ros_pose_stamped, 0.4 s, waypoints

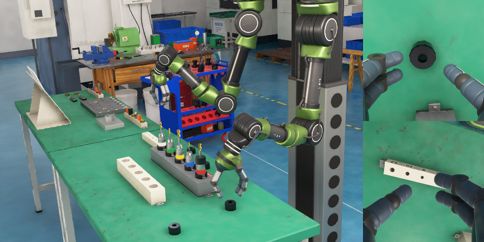R 424 -474 202, 0 0 -100, -34 94 0, 26, tips 0 -22 145, 12 21 147, -12 21 146. L 525 305 62, 0 0 -100, 98 -18 0, 47, tips 0 33 146, 12 -32 147, -12 -32 147. Base. Camera 1300 1588 781, -41 -86 -29, -89 45 -6
right_pose: {position: {x: 0.4242, y: -0.4745, z: 0.2017}, orientation: {x: -0.172, y: 0.985, z: 0.000, w: 0.002}}
right_gripper: {position: 0.0264}
right_thumb: {thumb_x: 0.0000, thumb_y: -0.0224, thumb_z: 0.1454}
right_index: {index_x: 0.0115, index_y: 0.0209, index_z: 0.1466}
right_middle: {middle_x: -0.0115, middle_y: 0.0214, middle_z: 0.1462}
left_pose: {position: {x: 0.5254, y: 0.3054, z: 0.0625}, orientation: {x: -0.769, y: -0.639, z: -0.001, w: 0.001}}
left_gripper: {position: 0.0475}
left_thumb: {thumb_x: 0.0000, thumb_y: 0.0328, thumb_z: 0.1458}
left_index: {index_x: 0.0115, index_y: -0.0317, index_z: 0.1465}
left_middle: {middle_x: -0.0115, middle_y: -0.0319, middle_z: 0.1466}
base: {forward: 0.0000, left: 0.0000, turn_left: 0.000}

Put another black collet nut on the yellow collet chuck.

right_pose: {position: {x: 0.4241, y: -0.4744, z: 0.2018}, orientation: {x: -0.172, y: 0.985, z: 0.000, w: 0.002}}
right_gripper: {position: 0.0266}
right_index: {index_x: 0.0115, index_y: 0.0210, index_z: 0.1466}
left_pose: {position: {x: 0.5254, y: 0.3052, z: 0.0209}, orientation: {x: -0.766, y: -0.643, z: -0.001, w: 0.001}}
left_gripper: {position: 0.0452}
left_thumb: {thumb_x: 0.0000, thumb_y: 0.0318, thumb_z: 0.1458}
left_index: {index_x: 0.0115, index_y: -0.0307, index_z: 0.1465}
left_middle: {middle_x: -0.0115, middle_y: -0.0317, middle_z: 0.1465}
